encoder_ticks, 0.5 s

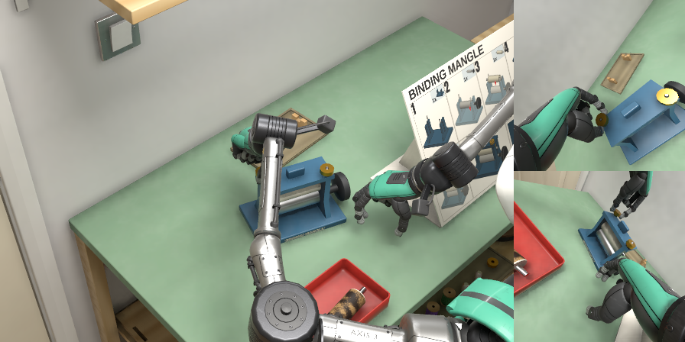R joints 129 32 -104 130 -113 71 -93, 434 18 883, 0 1 -100, 96 29 0, 59, tips 15 10 124, 24 84 126, 6 84 125, -10 40 66, -21 39 60. L joints 112 45 -81 91 81 -69 22, 639 139 956, 0 0 -100, -90 43 0, 5, tips 4 -32 124, 27 -61 126, 7 -44 70, -10 -40 63, -22 -40 57. Torso joints 140. Base. Camera -108 850 1967, 52 -49 -70, -68 -74 1
3519,2411,868,3523,764,2859,994,59,15,10,124,24,84,126,6,84,125,-10,40,66,-21,39,60,3318,2565,1126,3084,2974,1267,2295,5,4,-32,124,27,-61,126,7,-44,70,-10,-40,63,-22,-40,57,140,0,0,2048

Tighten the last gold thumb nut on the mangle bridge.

3519,2411,868,3523,764,2859,994,59,15,10,124,24,83,126,6,83,125,-10,40,66,-21,39,60,3317,2566,1127,3083,2975,1268,2294,8,0,-29,124,30,-64,126,7,-44,70,-10,-40,62,-21,-40,57,140,0,0,2048
